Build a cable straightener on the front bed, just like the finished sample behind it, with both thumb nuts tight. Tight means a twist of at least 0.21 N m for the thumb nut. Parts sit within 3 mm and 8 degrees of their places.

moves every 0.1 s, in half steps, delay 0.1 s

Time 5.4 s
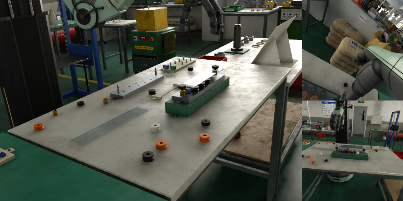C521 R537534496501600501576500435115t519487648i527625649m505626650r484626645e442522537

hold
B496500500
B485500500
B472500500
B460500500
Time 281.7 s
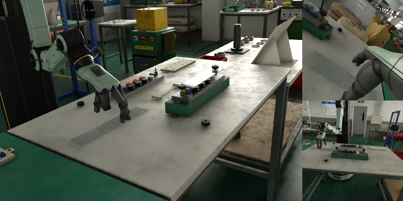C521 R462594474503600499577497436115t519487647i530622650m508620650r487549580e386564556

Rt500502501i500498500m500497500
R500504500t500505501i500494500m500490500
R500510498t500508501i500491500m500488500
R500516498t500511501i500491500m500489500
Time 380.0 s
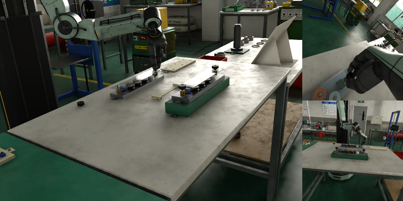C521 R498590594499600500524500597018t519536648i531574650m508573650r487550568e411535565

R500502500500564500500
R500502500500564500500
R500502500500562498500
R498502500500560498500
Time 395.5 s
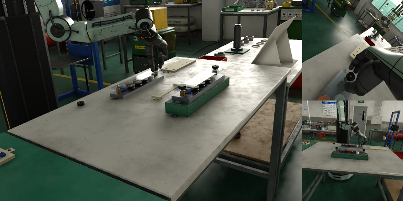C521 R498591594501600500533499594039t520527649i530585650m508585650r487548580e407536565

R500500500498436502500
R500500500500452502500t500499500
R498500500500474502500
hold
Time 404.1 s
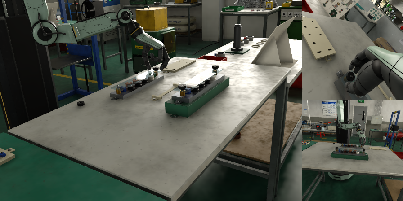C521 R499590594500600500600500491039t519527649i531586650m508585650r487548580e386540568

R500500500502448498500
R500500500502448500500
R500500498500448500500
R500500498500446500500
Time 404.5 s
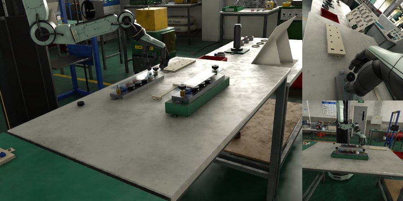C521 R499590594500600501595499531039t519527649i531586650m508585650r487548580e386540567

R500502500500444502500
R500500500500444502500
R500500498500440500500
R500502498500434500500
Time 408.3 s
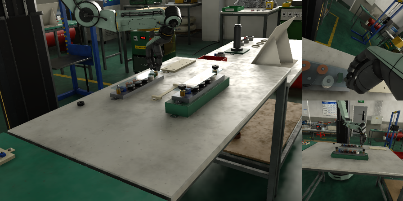C521 R498591594499600500450500586019t519536648i531573650m508574650r487549570e434524567

R500500500500546500500
R502500498500548500500r500502499
R500498498500546500500
R500500500500546500500
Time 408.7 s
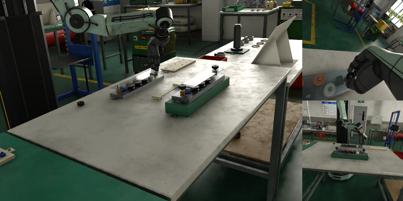C521 R498591594499600500482500598018t519536648i531573650m508574650r487551568e425529565

R500500500502548498500
R500500500502548498500
R500500500500546500500
R500500500500546500500
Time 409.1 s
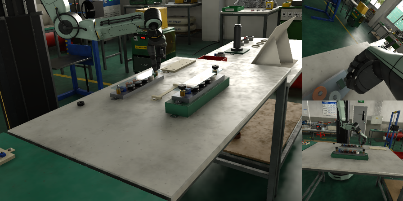C521 R498591594499600501519499598018t519536648i531573650m508574650r487552568e413534565

R500500500500548498500
R500500500500548498500
R500500500500540500500
R500500500500530500500
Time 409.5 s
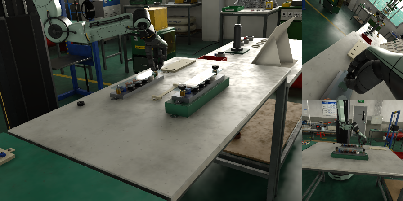C521 R498591594499600501553500585018t519536648i531573650m507574650r487552568e402537565

R500502500500520498500
hold
hold
hold
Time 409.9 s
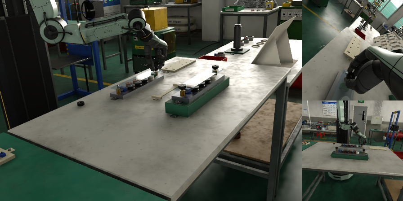C521 R499591594500600501563499578018t519536648i531573650m507574650r487552568e397538566

hold
R500500500500512500500
R500500500500526500500
R500500500500540500500
R500500498500550500500
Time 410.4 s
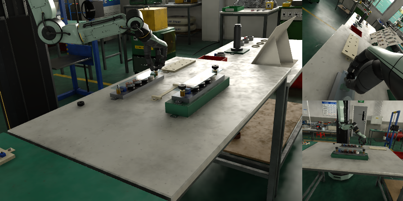C521 R499591594500600501573499568018t519536648i531573650m507574650r487552568e395539566

R500500500500552500500
R500500500500554500500
R500500498500554500500
R500500498500552500500
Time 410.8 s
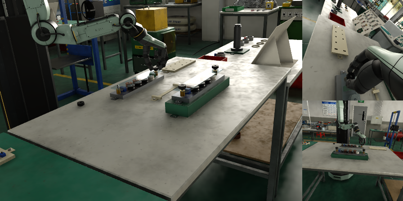C521 R499591594500600501594500533018t519536648i531573650m507574650r487552568e387539567

R500500500498552500500
R500500500498552500500
R500500498500554500500
R500500498500554500500
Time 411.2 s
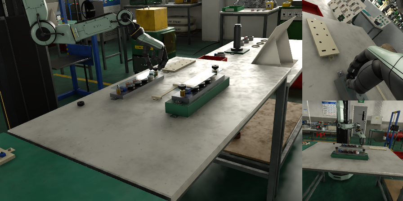C521 R499591594500600501600500493018t519536648i531573650m507574650r487552568e386540567

R500500498500544500500
R500500498500532500500
R500500498500518500500
R500500498498506500500
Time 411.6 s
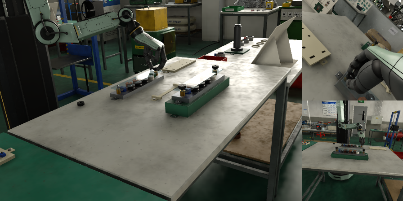C521 R499591594501600501593500464018t519536648i531573650m507574650r487552568e388539569

hold
hold
R500500498500512500500
R500500498500526500500
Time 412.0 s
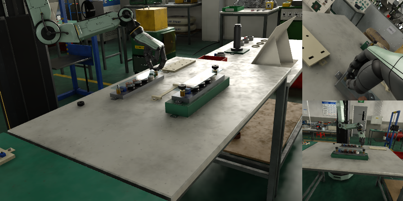C521 R499591594501600500592499461018t519535648i531573650m507574650r487552568e389539569

R500502500500538502500
R500502498500550502500
R500500498500554500500t504516496i499493498
R500500498500554500500
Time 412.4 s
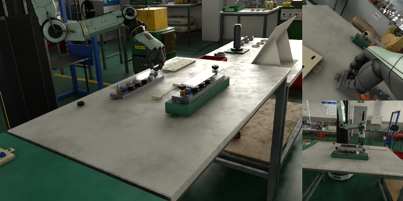C521 R499591594501600501575499434018t518535648i531572650m507574650r487552568e394538573

R500500498500554502500
R500500498500554502500t504511498i499496499m500495498
R500500500500554502500t505513497i499495499m500494498
R500500500500556502500t505515496m500493497
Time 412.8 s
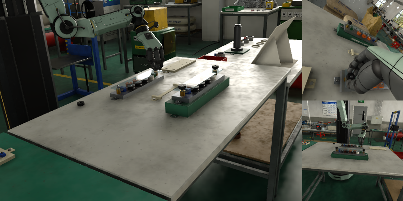C521 R499591593502600500541500409018t517535648i531571650m508574650r487552568e404536579

R500500500500556502500t506516496i498494498m500492497
R500500500500552502500
R500500500500542500500i498494498
R500500500500530500500t507515496
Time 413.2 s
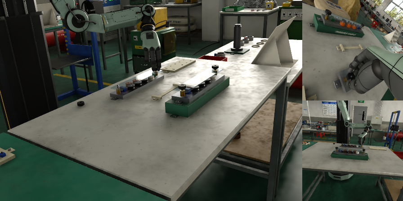C521 R499591593501600500502500400017t516536648i531571650m508574650r487552568e416531584

R498500500500516502500
R498500500500506502500
Rt509515496
hold
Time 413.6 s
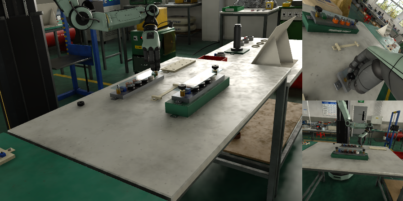C521 R499591593501600500491500400017t516537648i531571650m508574650r487552568e420529586

Rt507511497i499495498m500494497
Rt502504499i499498499m500498499
Rt499500500i500501500m500501500
Rt500499500
Ri500501500
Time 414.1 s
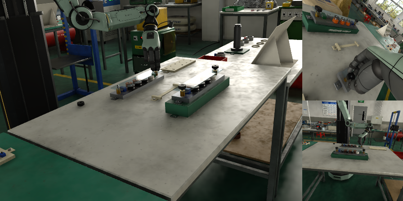C521 R499591593501600500491500400019t516536648i531572650m508575650r487552568e420529586

Rt501499500i500501500m500501500
Rt500497500i499503500m500503500
R500500500t501493500i500509500m500507500r500499503
Rt502491500i500514500m500509500r500499506
Rt503494500i499514499r500499506
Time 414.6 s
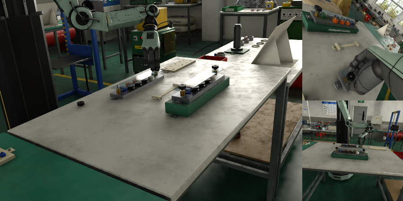C521 R499591593501600500491500400027t516532648i531577650m508579650r487552568e420529586

Rt502498500i499506500r500499506
Ri499499500r500498505
Rr500498505
Rt501501500
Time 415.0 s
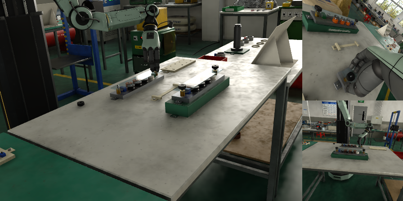C521 R499591593501600500491500400041t519526648i530588650m508585650r487550576e420529586

R500500500500498500500
R500500500500482500500
R500500500500462500500
R498500500500440500500
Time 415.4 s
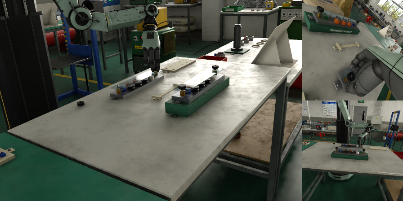C521 R499591593501600500497500400039t519527648i530586650m508585650r487548579e419530586

R498500498500422498500
R498500498500418498500
R498500500500418498500
R498500500502422498500
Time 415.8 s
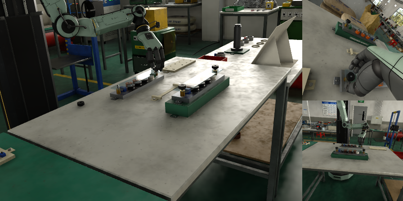C521 R499591593500600500549500413039t519527648i530586650m508585650r487548579e404536578

R500500500502428498500
R500500500500432498500
R498500500500436498500
R500500500502440500500
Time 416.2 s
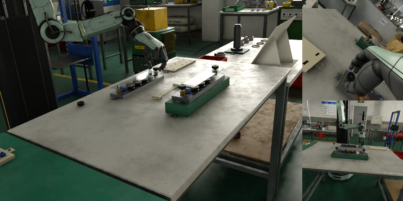C521 R499591594500600500589500454039t519527648i530586650m508585650r487548579e391539570

R500500500502444500500
R500500500502446498500
R500500500502446498500
R500500498502448500500
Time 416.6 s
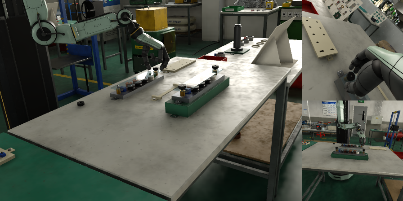C521 R499591594500600500600500497039t519527648i530586650m508585650r487548579e385540567

R502500498502454500500
R502498500502466500500
R500500500500484500500
R500500500
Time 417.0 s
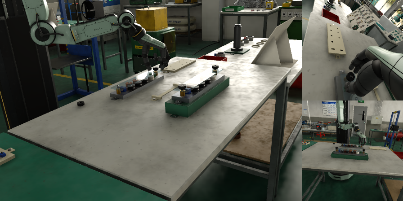C521 R499590594501600501595499531039t519527648i530586650m508585650r487548579e386540567

hold
hold
R500500500500492500500
R500500500500480500500
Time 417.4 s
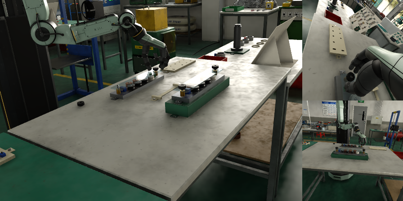C521 R499590594500600501595499533039t519527648i530586650m508585650r487548579e387540567

R500500500500470500500
R500500500500466500500
R500500498500470502500
R500500498500478502500
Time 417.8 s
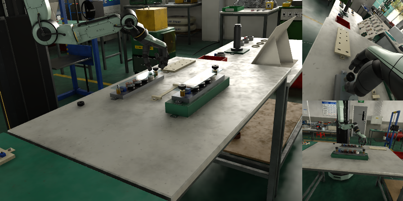C521 R499591594501600500586499551039t519527648i530586650m508585650r487548579e389539566

R502500500500488500500
hold
hold
R498500500i501499500m500498500
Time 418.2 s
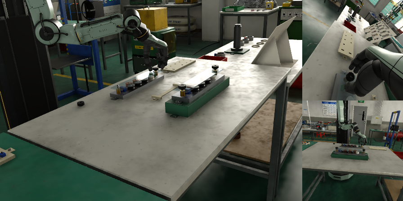C521 R499591594500600500580500560039t519527648i530586650m508585650r487548579e392539566

Rt500504500i501496500m500495500
Rm500495500
Ri500496500m500495500
Rt500503500i500496500m500495500
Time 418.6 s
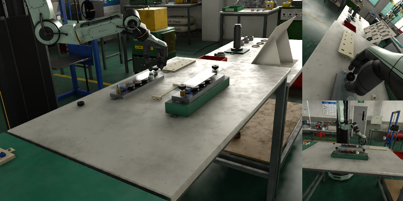C521 R499591594500600500580500560032t519530648i531582650m508581650r487548579e392539566

Rt500503500i500496500m500495500
Ri500496500m500495500
Rt500503500i500496500m500495500
Rt500503500i500496500m500495500
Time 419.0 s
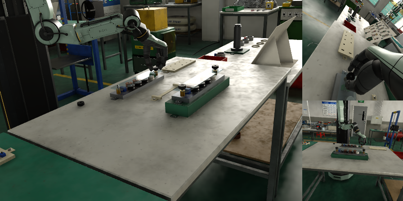C521 R499591594500600500580500560024t520533648i531577650m508575650r487548579e392539566

Rt500504500i500496500m500500499
Rt500499500i500496500m500500499
Rt500501500i499500500m500498499
Rt501510498i499496499m500492498r500500499
Rt502519495i498492497m500489496r500500496
